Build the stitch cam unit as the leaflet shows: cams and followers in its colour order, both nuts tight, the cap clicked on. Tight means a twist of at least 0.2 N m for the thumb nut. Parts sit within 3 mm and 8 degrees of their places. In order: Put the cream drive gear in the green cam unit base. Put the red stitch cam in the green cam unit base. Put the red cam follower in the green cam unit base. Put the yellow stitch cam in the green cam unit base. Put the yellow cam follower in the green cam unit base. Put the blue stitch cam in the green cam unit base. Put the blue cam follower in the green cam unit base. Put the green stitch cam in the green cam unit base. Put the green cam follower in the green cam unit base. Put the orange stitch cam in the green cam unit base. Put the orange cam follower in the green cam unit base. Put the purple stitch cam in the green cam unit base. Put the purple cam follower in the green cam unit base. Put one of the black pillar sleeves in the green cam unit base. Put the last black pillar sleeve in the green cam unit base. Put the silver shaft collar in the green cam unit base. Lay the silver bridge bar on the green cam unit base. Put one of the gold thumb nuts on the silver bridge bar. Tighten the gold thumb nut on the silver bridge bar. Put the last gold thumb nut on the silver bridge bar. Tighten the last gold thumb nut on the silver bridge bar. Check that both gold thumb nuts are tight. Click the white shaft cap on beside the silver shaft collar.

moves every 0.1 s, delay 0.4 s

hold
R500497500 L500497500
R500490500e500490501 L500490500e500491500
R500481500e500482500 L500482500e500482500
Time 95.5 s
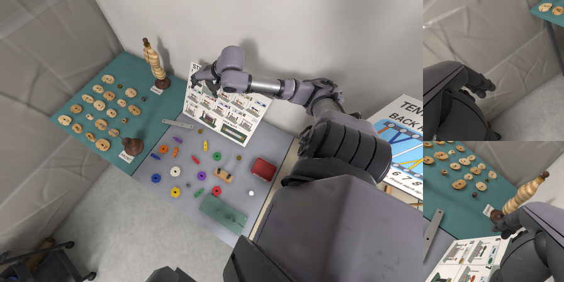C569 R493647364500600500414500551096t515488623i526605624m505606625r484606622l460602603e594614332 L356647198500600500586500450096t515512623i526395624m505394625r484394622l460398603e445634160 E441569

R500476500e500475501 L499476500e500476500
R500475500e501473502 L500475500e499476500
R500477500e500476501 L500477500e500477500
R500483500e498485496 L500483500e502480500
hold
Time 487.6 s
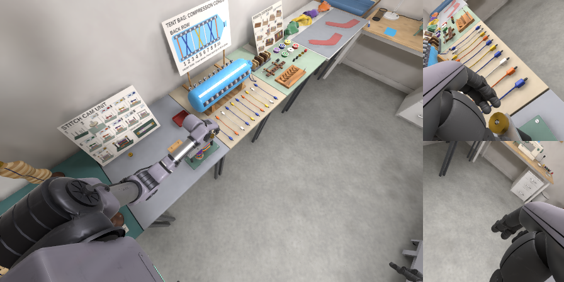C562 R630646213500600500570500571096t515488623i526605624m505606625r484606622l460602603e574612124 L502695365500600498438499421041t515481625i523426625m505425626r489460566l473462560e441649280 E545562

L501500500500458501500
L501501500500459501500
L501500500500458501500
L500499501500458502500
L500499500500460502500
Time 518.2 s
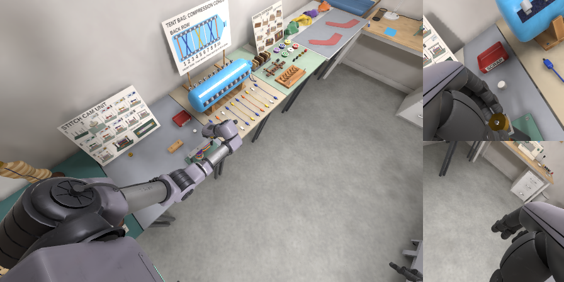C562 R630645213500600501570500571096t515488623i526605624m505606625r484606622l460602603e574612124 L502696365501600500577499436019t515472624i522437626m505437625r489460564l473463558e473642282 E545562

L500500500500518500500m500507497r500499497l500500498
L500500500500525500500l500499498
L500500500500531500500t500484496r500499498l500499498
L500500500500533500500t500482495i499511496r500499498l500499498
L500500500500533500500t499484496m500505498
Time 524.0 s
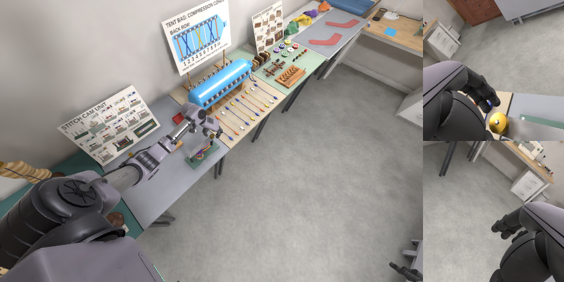C562 R630645213500600501570500571096t515488623i526605624m505606625r484606622l460602603e574612124 L502696365499600499400499501044t514483624i523424626m505424625r489460566l473463559e439640299 E545562

L500501500t500495500i499505500m500505500
Lt500495500i499506500m500505500
Lt500495500i499506500m500505500
Lt500496500i499506500m500505500
Lt500495500i499506500m500505500
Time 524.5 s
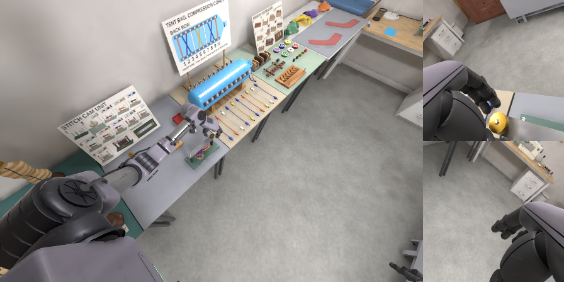C562 R630645213500600501570500571096t515488623i526605624m505606625r484606622l460602603e574612124 L502696365500600499400500500039t515481625i523427626m505426625r489460566l473462559e438640298 E545562

Lt500495500i499506500m500505500
Lt500495500i500501500m500505500
Lt500500499m500505500
Lt500493498i499506498m500502499
Lt501482495i499512497m500507497r500500498l500500498
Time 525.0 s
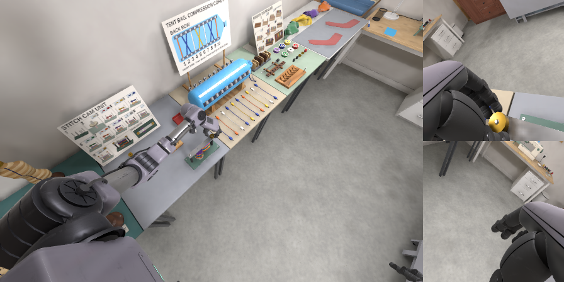C562 R630645213500600501570500571096t515488623i526605624m505606625r484606622l460602603e574612124 L502696365500600499400500500024t515474625i522435626m505434625r489460566l473463559e438640298 E545562

Lt502476492i499515495m500510495r500500497
Ll500500497
Lr500500497
Li499513496r500500497l500500498
Ll500500498
Lr500500497l500500498
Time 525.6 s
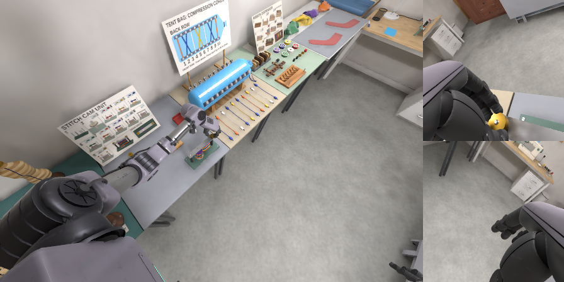C562 R630645213500600501570500571096t515488623i526605624m505606625r484606622l460602603e574612124 L502696365500600499400500500018t515471624i522438626m505438625r489460563l473462557e438640298 E545562

hold
Lt502478493r500499497l500499498
hold
hold
L500500500500503501500r500499499l500499499
L500500500500507500500
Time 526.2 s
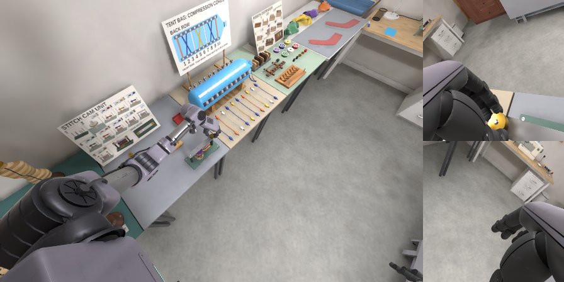C562 R630645213500600501570500571096t515488623i526605624m505606625r484606622l460602603e574612124 L502696365500600499400500500018t515471624i522438626m505438625r489460558l473462554e438640298 E545562

L500499500500510500500
L500499500500510500500t502476492i499514495m500510495r500499499l500499499
L500499500500510500500t502473490i499516494m500512494
L500499500500509500500t502471489i499518494m500513494
L500499500500506500500t501469488i499518493m500513494
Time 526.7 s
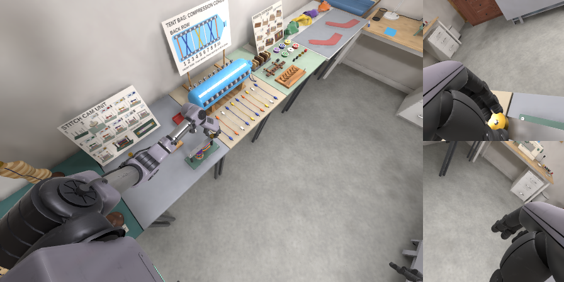C562 R630645213500600501570500571096t515488623i526605624m505606625r484606622l460602603e574612124 L502696365499600499400499504018t515471624i522438626m505438625r488458556l472461552e439640299 E545562

L500500500500503500500
hold
hold
L500499500500504500500
L500500500500507500500t499470487
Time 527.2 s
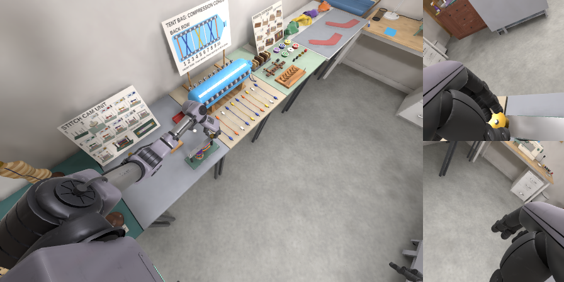C562 R630645213500600501570500571096t515488623i526605624m505606625r484606622l460602603e574612124 L502696365500600500402500520017t518470624i522438626m505439625r488457555l472460551e442638302 E545562

L500500500500508500500
L500500500500509500500
L501500500500509500500t497471488i498519493
L501500500500509500500
hold
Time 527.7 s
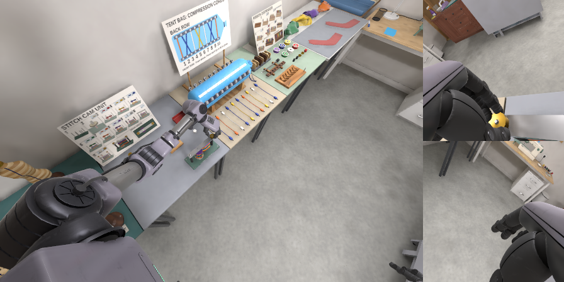C562 R630645213500600501570500571096t515488623i526605624m505606625r484606622l460602603e574612124 L502696365500600500403500524017t518470624i522438626m505439625r488457555l472460551e443637303 E545562

L500500499
Lt496470488m500511495
hold
Lt498477492i499515495m500508496
Lt504493499i500505499m500502499
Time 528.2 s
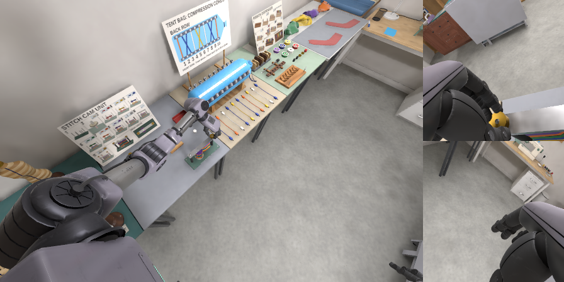C562 R630646213500600501570500571096t515488623i526605624m505606625r484606622l460602603e574612124 L502696365500600500407500536017t518471624i522437626m505440624r488457555l472460551e446635306 E545562

Lt505501500i500499500m500499500
Lt505501500
Lt504501500i500499500m500499500
Li500499500m500498500
Lt502502500i500497500m500496500
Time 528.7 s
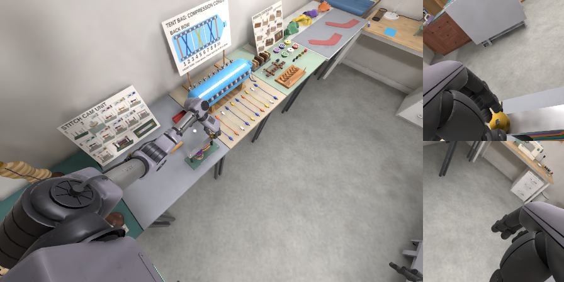C562 R630645213500600501570500571096t515488623i526605624m505606625r484606622l460602603e574612124 L502696365500600500407500536019t514472624i522436626m505440624r488457555l472460551e446635306 E545562

Lt500505499i501493499m500492500r500501503l500501502
L500500500t499509499i501491499m500489500r500501505l501502505
Lt498507500i501492500m500491501r500501506l501502506
Lr500501506l500501505
Lt499500501i500498500r500501505l500500504
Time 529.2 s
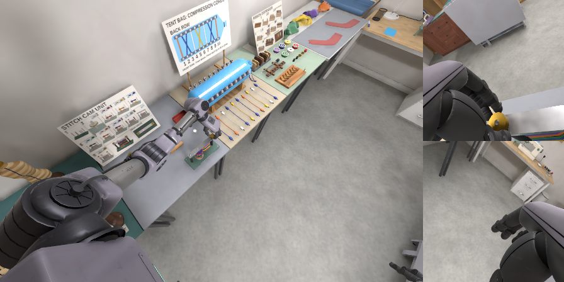C562 R630645213500600501570500571096t515488623i526605624m505606625r484606622l460602603e574612124 L502696365500600500407500537025t518475624i522434626m505436625r488457555l472460551e446635306 E545562

Lt499499500m500499500r500501504
hold
hold
hold
L500491500
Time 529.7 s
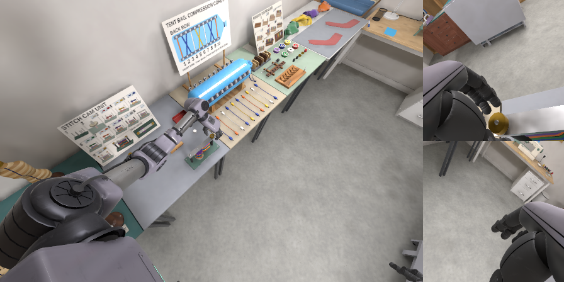C562 R630645213500600501570500571096t515488623i526605624m505606625r484606622l460602603e574612124 L502696365500600500407500537042t516482624i523425626m505426625r489459564l473462559e446635306 E545562

L498483500
L488480501500499501500
L475484500500498500500
L462492499500497500500
L456499498500496500500
L452503498499496500500
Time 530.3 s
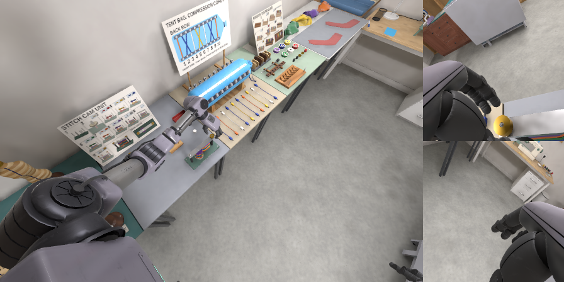C562 R630645213500600501570500571096t515488623i526605624m505606625r484606622l460602603e574612124 L502691365499600500407500537042t515481624i523424625m505425625r489460566l473462559e445635306 E545562

L452503499499496500500
L452503500500495500500
L454503499500495500500
L454503499500496499500
L453502499500496499500
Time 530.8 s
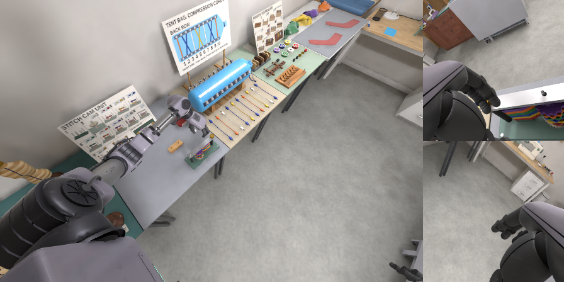C562 R630645213500600501570500571096t515488623i526605624m505606625r484606622l460602603e574612124 L479689364499600500405499530042t515481624i523424625m505425625r489460566l473462559e418632305 E545562

L453504498500494500500
L455508496499493500500
L456513493499491500500
L457515492500490500500
L456516492500489500500
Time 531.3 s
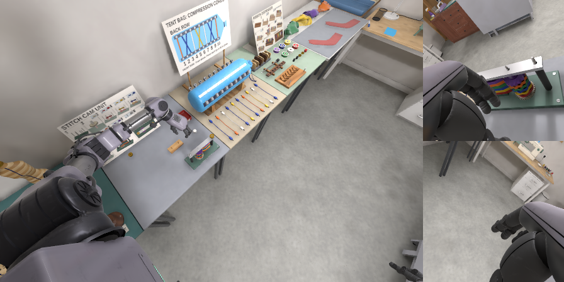C562 R630645213500600501570500571096t515488623i526605624m505606625r484606622l460602603e574612124 L457690364499600500403499523042t515481624i523424625m505425625r489460566l473462559e399622304 E545562

L457516493500489500500
L456516494500489500500
L455516493500489500500
L456515494500489500500
L456515494500489500500
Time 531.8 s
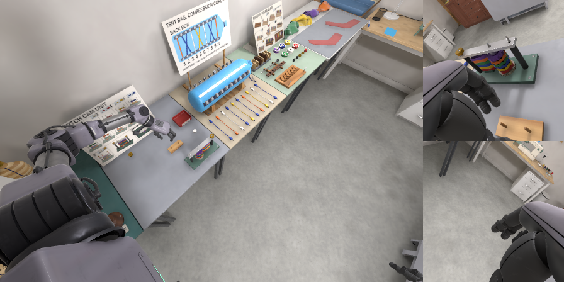C562 R630645213500600501570500571096t515488623i526605624m505606625r484606622l460602603e574612124 L433698360499600500400499504042t515481624i523424625m505425625r489460566l473462559e382605302 E545562

L458515493500489500500
L457515491500489500500
L457514489500488501500
L455512488500488501500
L455510487499488500500
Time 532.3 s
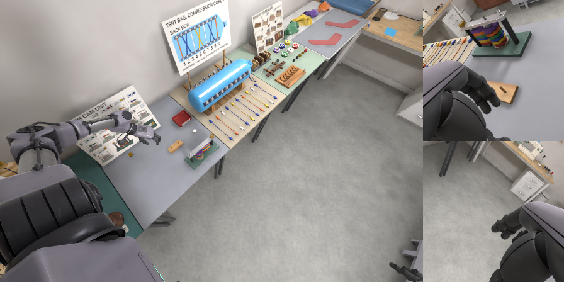C562 R630645213500600501570500571096t515488623i526605624m505606625r484606622l460602603e574612124 L412705357500600500401500486042t515481624i523424625m505425625r489460566l473462559e378599301 E545562

L456508487500488500500
L457508486500487500500
L458509487500487500500
L473512491500490500500
L489514497500494500500
